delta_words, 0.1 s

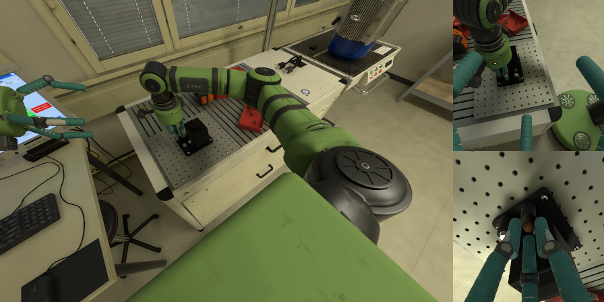R -187 451 382, 0 100 0, -57 0 82, 18. L -284 216 235, 81 43 40, 57 -39 -72, 102. Camera 521, 0 83 56, 100 0 0

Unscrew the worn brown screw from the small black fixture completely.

R right 0 cw 32 L right 0
